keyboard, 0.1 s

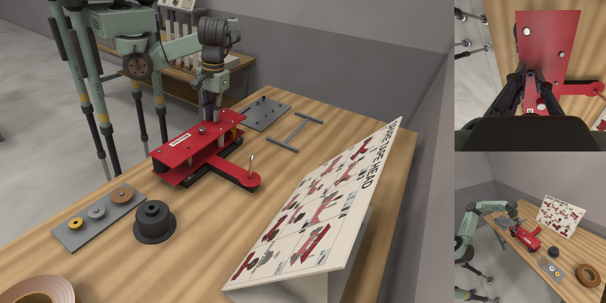R -26 412 723, 1 100 1, 80 0 -60, 17. Base. Camera 522, 3 61 79, 100 -5 0

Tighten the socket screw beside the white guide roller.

> x16
